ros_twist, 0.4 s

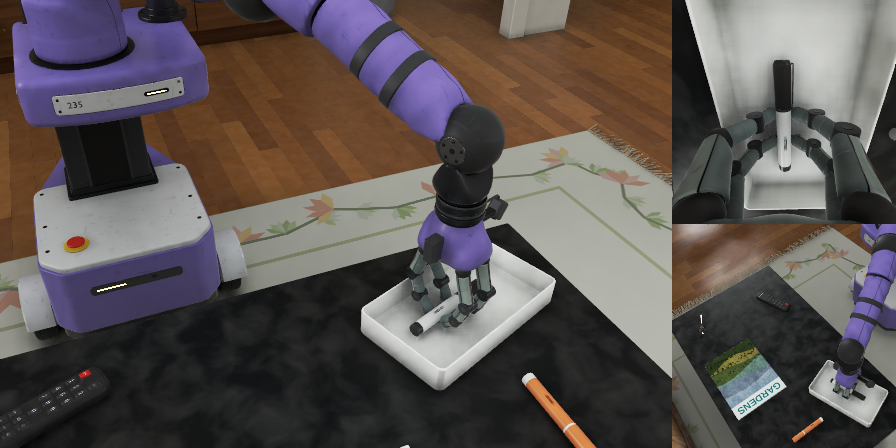R 636 368 18, 0 0 -100, 94 33 0, 16, tips 18 -16 146, 18 16 146, -18 16 146, -18 -16 146. Camera 1166 -16 624, -74 31 -60, 39 92 0

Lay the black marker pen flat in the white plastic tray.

twist: {linear: {x: 0.000, y: 0.000, z: 0.000}, angular: {x: 0.00, y: 0.00, z: 0.00}}
gripper: {position: 0.035}
thumb: {thumb_x: 0.000, thumb_y: -0.016, thumb_z: 0.000}
index: {index_x: 0.000, index_y: 0.026, index_z: -0.001}
middle: {middle_x: 0.000, middle_y: 0.029, middle_z: -0.001}
ring: {ring_x: 0.000, ring_y: -0.028, ring_z: -0.001}
